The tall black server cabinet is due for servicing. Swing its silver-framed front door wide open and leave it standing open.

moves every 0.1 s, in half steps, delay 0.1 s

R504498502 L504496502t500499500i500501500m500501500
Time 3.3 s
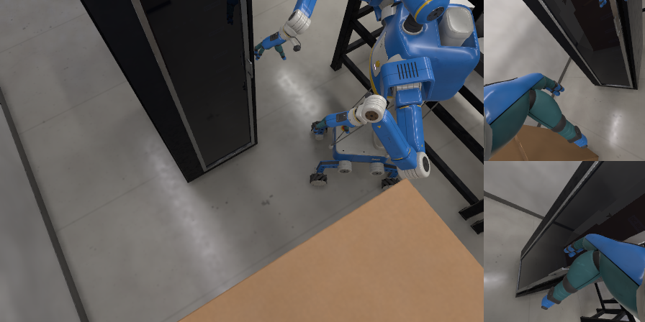C567 R517820504500600500400500509096t515488623i521606624m504606625e575785579 L573815410500600500600500491096t515512623i521394624m504394625e648824376

R511504503499500498500 L497500502502496499500t500489501i500512501m500512500
R521514504496500498500 L488508502504492500500i500513501
R541532507493502492500 L474520503507482501500t500485501i500514501m500512500
R558552509489504488500 L464530505512474500500t500487500i500512500m500512500
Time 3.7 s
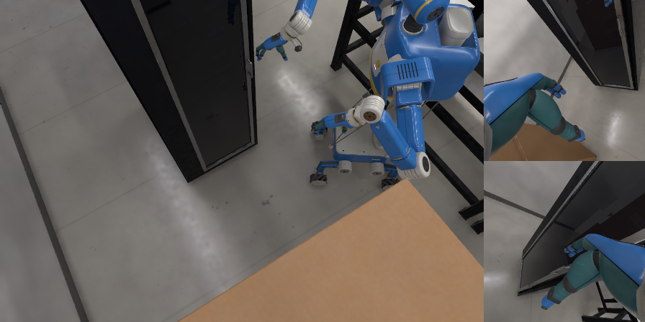C567 R519823504501600499400502509096t515488623i521606624m504606625e575786580 L572817410501600502600500495082t515502624i521406625m504404625e648823376

R570566511487504485500 L456540507514468501500t500487500i500512500m500512500
R576574512486504483500 L451546507514464501500t500487500i500510500m500512500
R575578515486504483500 L450552510514462501500t500488500i500511500m500512500
R572582514483506482500 L451556512514462501500t500490500i500506500m500512500
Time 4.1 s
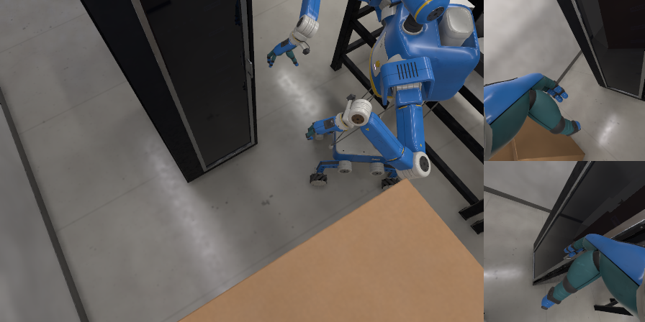C567 R533836505511599490401513511096t515488623i521606624m504606625e575793588 L562825411499599512598499518053t515487624i521420626m504418625e647823376

R569584516483506482500 L456562516515462503500t500497500i500505500m500505500
R567586517483508482500 L456566520515462503500t500498500i500504500m500504500
R565590518483508482500 L458572526514462504500t500502500i500501500m500501500
R560590521482510480500 L461576532512462505500t500491499i500507499m500505499
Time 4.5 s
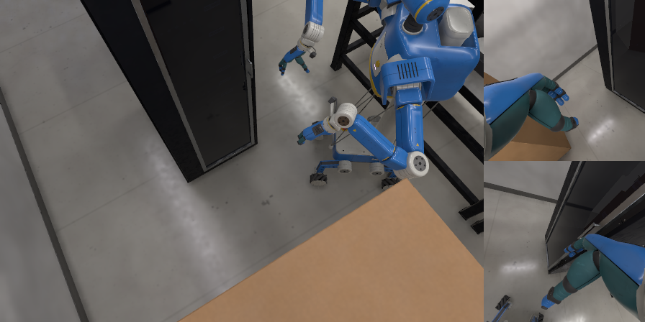C567 R547854508522595478404525513096t515488623i521606624m504606625e578805597 L552838415495598521591496542039t515481624i521427626m504426625e645823376

R557594523482510480500 L465584543513462506500t500499500i500502500m500501500
R551594524482512480500 L469586555512462509500t501488498i500509498m500504499
R549598525482512480500 L475586565511466512500t500501500i500498500m500499500
R545600527482514480500e548578544 L483586574511470512500
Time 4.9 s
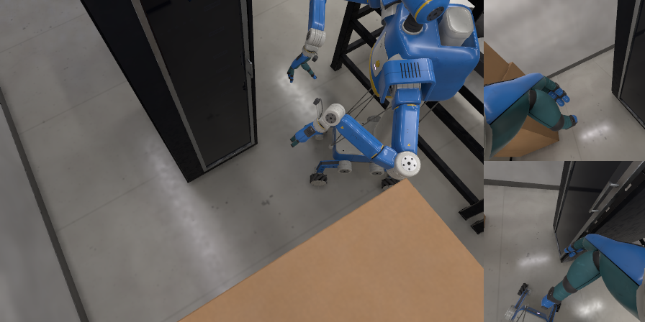C567 R558873511532588464410540516096t515488623i521606624m504606625e583818606 L544856423484595527577495564028t516474624i521432625m504430625e639825376

R545600530482514480500 L488580585511476515500t499505501
R541600532482516480500 L495572593512480516500
R537600532483518482500 L501562598511486519500
R536602535483520482500 L505556605512490521500
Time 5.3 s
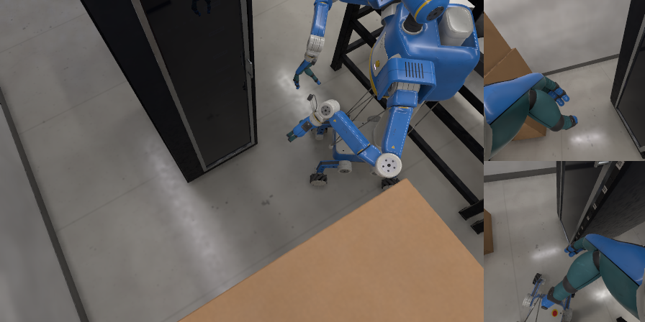C567 R567893516539577450418554519096t515488623i521606624m504606625e594833614 L541872440470591530566496575034t515478624i521428625m504428625e629839382

R534602536483520482500 L509544610512494521500e478586559
R535604538483520482500 L514538614515498522500e485578562
R533602539485522481500 L519528614515502522500e492572562
R534600540485522481500 L521522614516506521500e499568563
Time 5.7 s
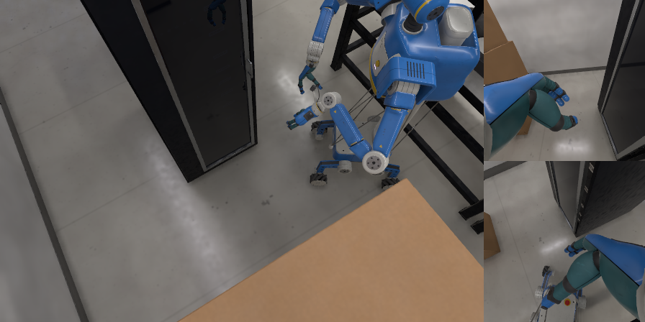C567 R573913522540566436429566523096t515488623i521606624m504606625e606844620 L543881462457582537563499577035t515478624i521428625m504428625e625857394

R535600542486524480500 L525514612517508522500e502560561
R536598544487524482500 L528510613519508521500e507556561
R541598543489526481500 L532504613520510523500e509550560
R545594546489528481500 L534498612521512520500e511544556
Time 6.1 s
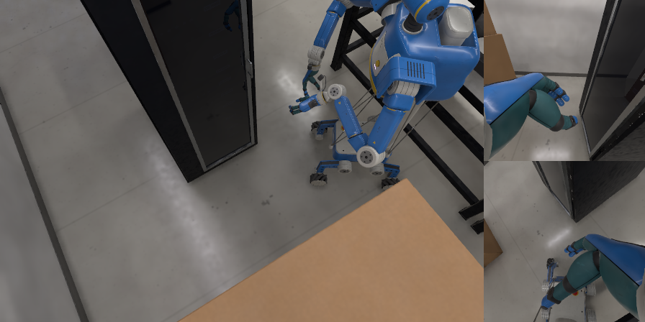C567 R580933530537554424442577527096t515488623i521606624m504606625e617851623 L547884485448570548567499574035t515478624i521428625m504428625e625870407

R551592545491528480500 L539494609523514519500e514538552
R556588546492528482500 L541488608523516519500e515534551
R561584543495528482500 L543484604524518521500e515530547
R569578544496528481500 L547482602525518520500e514526545
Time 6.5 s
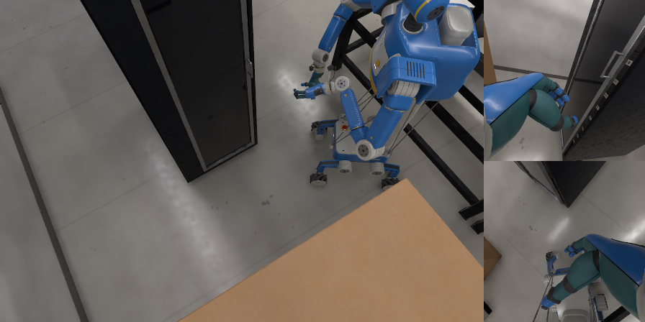C567 R590951539528544414459586530096t515488623i521606624m504606625e627858624 L554882508444554563574499567035t515478624i521428625m504428625e628878418

R575572543496528481500 L552478599526520517500e513522543
R582564543497526483500 L553474597526520517500e512518541
R590558541500526484500 L556472595526522517500e511516540
R592550537502524483500 L559470591526524517500e510514538
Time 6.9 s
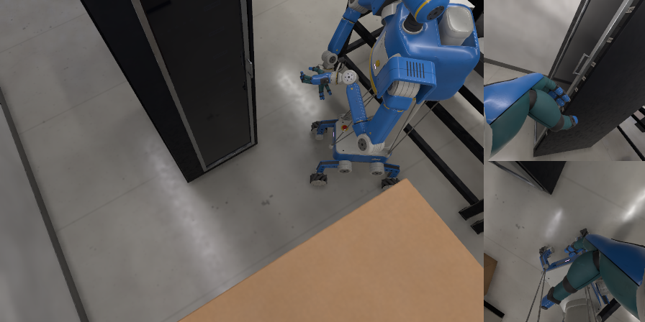C567 R604965547517538409477591534096t515488623i521606624m504606625e638862624 L564877529448535578583498556035t515478624i521428625m504428625e630883428

R598544534502524483500 L562466589528524516500e509512536
R599538533503522485500 L565464585527524515500e505510536
R599530529504520486500 L564464576526524513500e503508533
R593522523504518486500 L562466568524524514500e500508528
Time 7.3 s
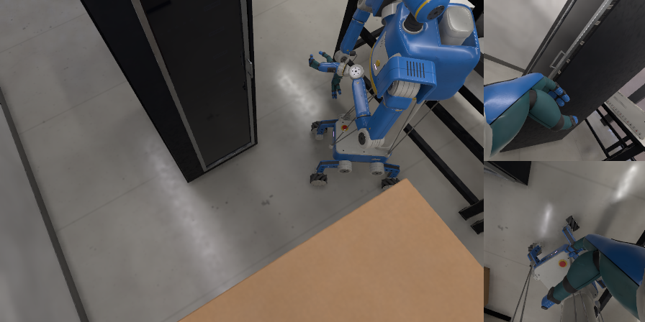C567 R623974554506538408493592538096t515488623i521606624m504606625e650864624 L577870547459515590591498542035t515478624i521428625m504428625e632885436

R576514517503514489500 L550472552520520511500
R555508512503508494500 L536478535514514508500
R531504506502504496500 L521488516508508502500
R513500502 L509494504503504501500
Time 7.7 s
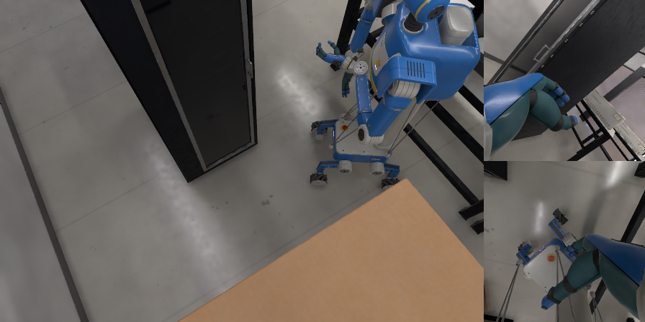C567 R637978557501540408502592540096t515488623i521606624m504606625e658864625 L587864558469501595595500531035t515478624i521428625m504428625e633887441

R502498499
hold
hold
hold
hold
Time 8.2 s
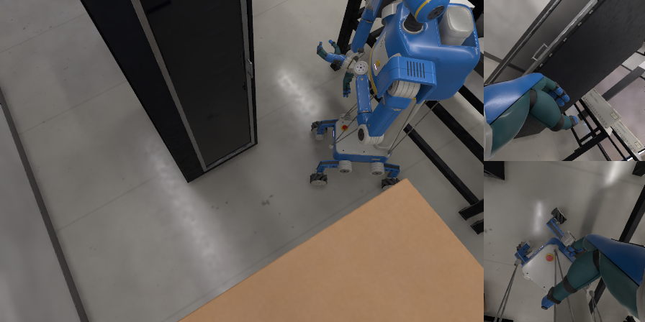C567 R638978558501540408503592540096t515488623i521606624m504606625e659864625 L587864558471501596596500529035t515478624i521428625m504428625e633887441

R501496497 L502496496
L502494496
R501496497
hold
hold
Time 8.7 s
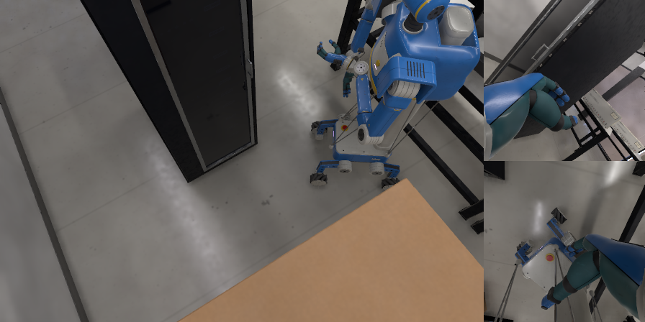C567 R638978557501540408503592540096t515488623i521606624m504606625e659864625 L587864558471501596596500529035t515478624i521428625m504428625e633887441

hold
B502502500
B508506501
B516512501
B523519501
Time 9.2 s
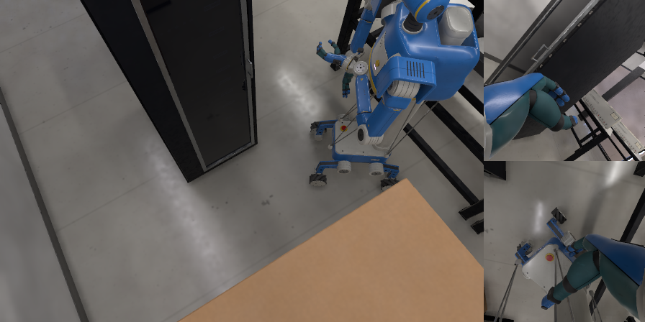C567 R636978556501540408503592540096t515488623i521606624m504606625e658864624 L586864557470501596596501530035t515478624i521428625m504428625e631887440

B530526502
B537531503
B543534503
B548539504
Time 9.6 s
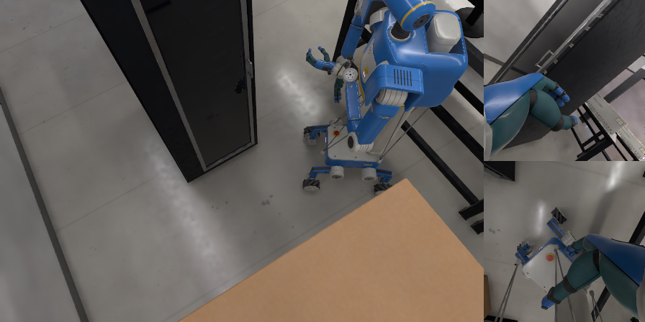C567 R621978546501540408503592540096t515488623i521606624m504606625e644864615 L571864546470501595595500530035t515478624i521428625m504428625e619887430

B552542504
B554543504
B554543504
B555545504
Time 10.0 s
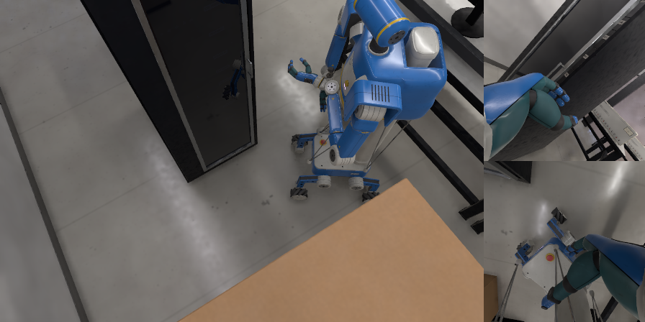C567 R597978529503540408502592540096t515488623i521606624m504606625e620864600 L547864529469501595595500531035t515478624i521428625m504428625e597887415

B553543504
B551542504
B547538504
B543535503
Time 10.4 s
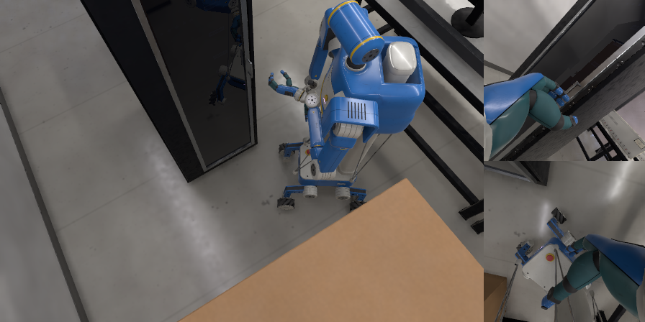C567 R573978512504540408502592540096t515488623i521606624m504606625e596864583 L523864511468501595595500532035t515478624i521428625m504428625e575887398

B537529503
B530525503
B522518502
B515512501
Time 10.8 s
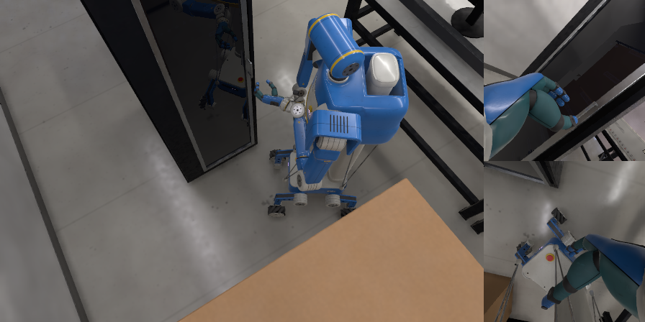C567 R557978501505540409502592540096t515488623i521606624m504606625e578864571 L507864499467500594594500533035t515478624i521428625m504428625e558887386

B507505500
hold
hold
hold
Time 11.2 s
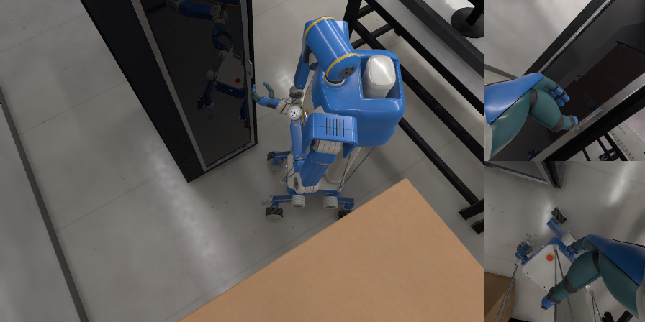C567 R555977499504540408501592540096t515488623i521606624m504606625e573864568 L504864497467500594594500533035t515478624i521428625m504428625e554887383

hold
hold
hold
hold
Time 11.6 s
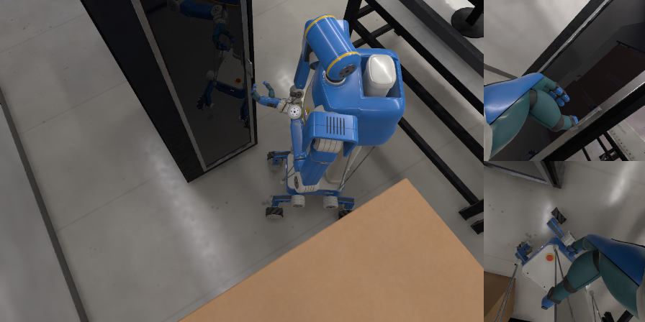C567 R555978499504540408502592540096t515488623i521606624m504606625e573864568 L504864498467501594594500533035t515478624i521428625m504428625e555887383

hold
hold
hold
L491502517
L482506538
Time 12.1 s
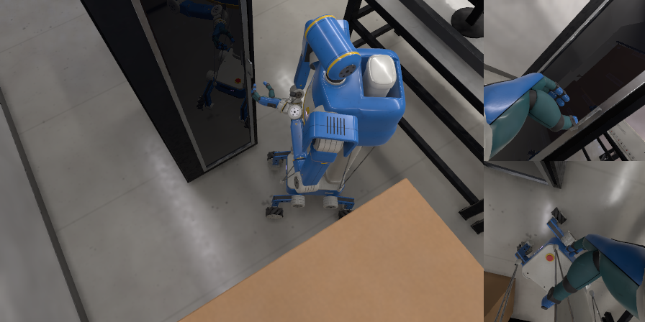C567 R555978499504540408501592540096t515488623i521606624m504606625e573864568 L505864498467501594594500533035t515478624i521428625m504428625e555887383

L473506561
L468506573e470500572
L468504578e467496576
L471500574e471492574
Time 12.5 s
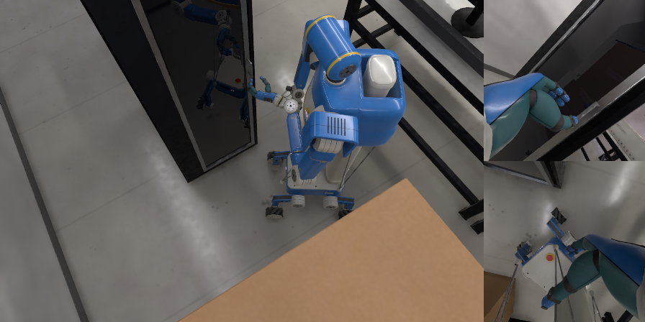C567 R555978499504540408501592540096t515488623i521606624m504606625e573864568 L500866509467500594594500533035t515478624i521428625m504428625e551887394

L477498564e480492566
L481496552e483490556
L489498536e481490539
L492496523e479490524
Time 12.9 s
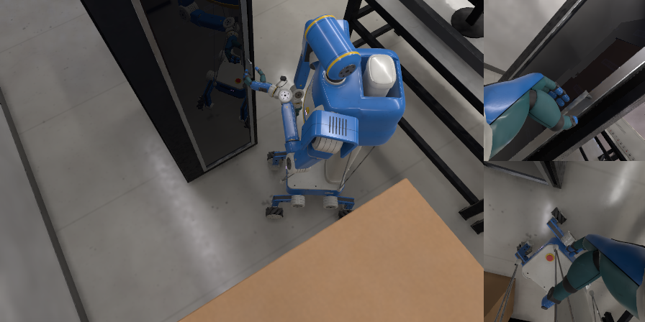C567 R555978499504540408501592540096t515488623i521606624m504606625e573864568 L494866522467500594594500533035t515478624i521428625m504428625e546886407

L499498510e484494512
L501496502
hold
hold
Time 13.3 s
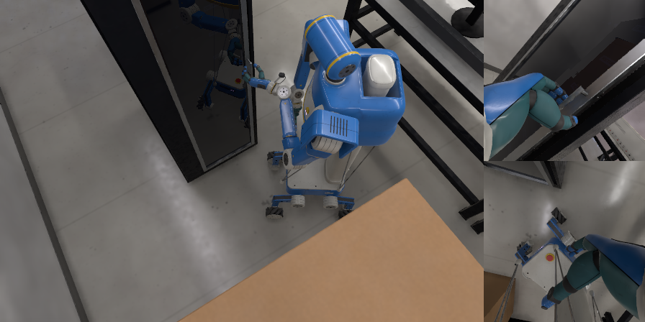C567 R555978499504540408501592540096t515488623i521606624m504606625e573864568 L493866526467501594594500533035t515478624i521428625m504428625e544884410

hold
Lt500494500i500504500m500504500
hold
Lt500494500i500504500m500504500
Lt500495500i500504500m500504500
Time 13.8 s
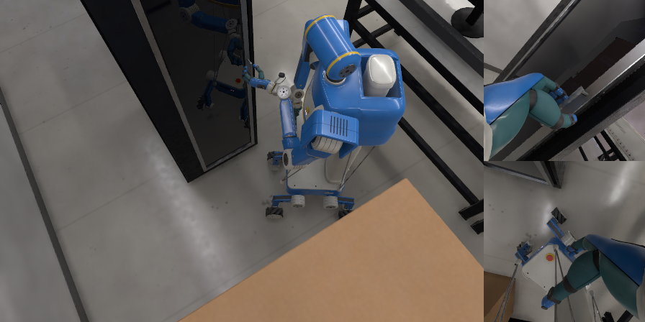C567 R555978499504540408501592540096t515488623i521606624m504606625e573864568 L493866526467501594594500533027t515474624i521432625m504432625e543884410

Lt500496500i500504500m500504500
Lt500496500i500504500m500504500
Lt500496500i500504500m500504500
Lt500496500i500504500m500504500
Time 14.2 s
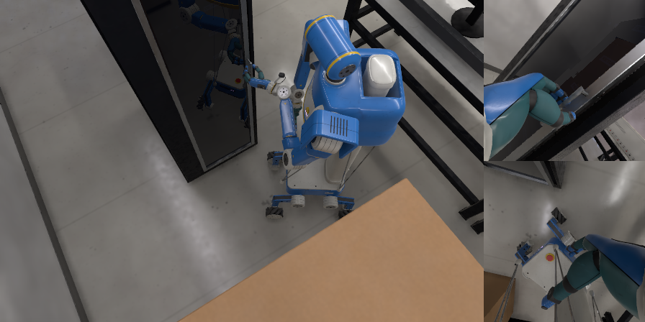C567 R555978499504540408501592540096t515488623i521606624m504606625e573864568 L493866526467501594594500533018t515469624i521436625m504436625e543884410

Lt500496500i500504500m500504500
Lt500495500i500505500m500504500
Lt500495500i500505500m500504500
Lt500495500i500505500m500504500
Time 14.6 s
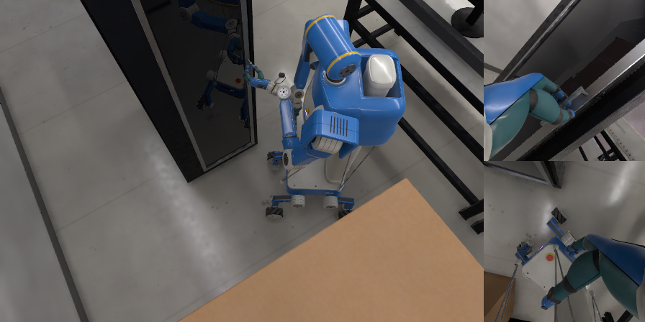C567 R555978499504540408501592540096t515488623i521606624m504606625e573864568 L493866526467501594594500533008t515464625i521441625m504441625e543884410

Lt500495500i500505500m500504500
Lt500495500i500505500m500504500
L503498494i500505500m500505500
L508498486502502499500m500505500
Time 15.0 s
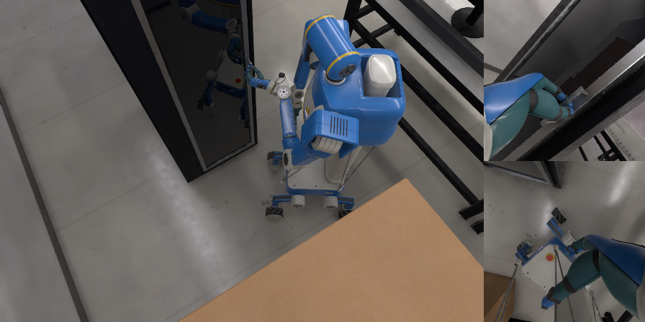C567 R555978499504540408501592540096t515488623i521606624m504606625e573864568 L493866526467501594594500533000t515459625i521446626m504445625e543884410

L515498471502506499500t501490497i499507498m500502499
L523496455501510502500t502477490i499515493m500505497
L530496435501512502500t504464480i498525486m500509494e498504420
L536496413500514500500t505463478i497527485m501510494e505502400
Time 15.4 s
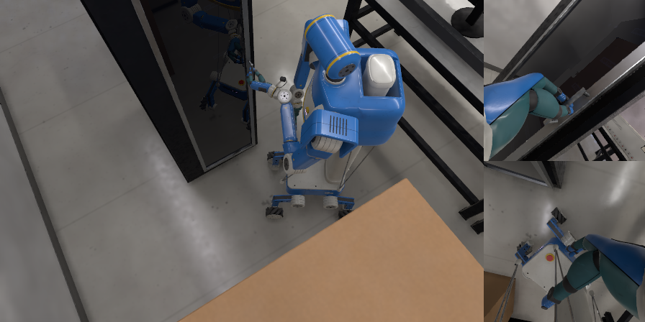C567 R555978500504540408502592540096t515488623i521606624m504606625e573864568 L496866521471500596596500529000t516457624i523447626m504450624e544885404

L537494396500518500500e535504388
L535496388501518502500e571502382
L530496384501518502500e589494385
L527496381501518502500e587478382
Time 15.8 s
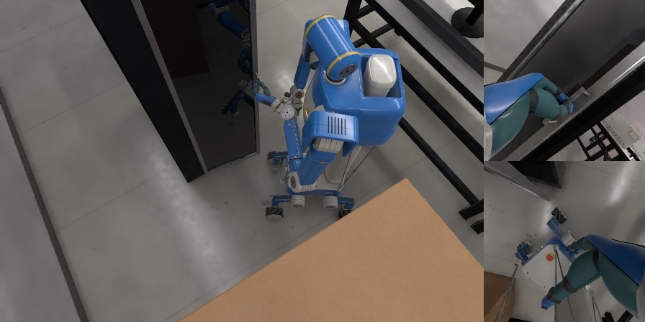C567 R555978499504540408501592540096t515488623i521606624m504606625e574864568 L504866501483500598598499517000t516455624i521448625m506452623e550886383

L520496378501518502500e577464380
L514496379501516502500e565450385
L509496378501516502500e564440390
L504498378500514500500e565434401
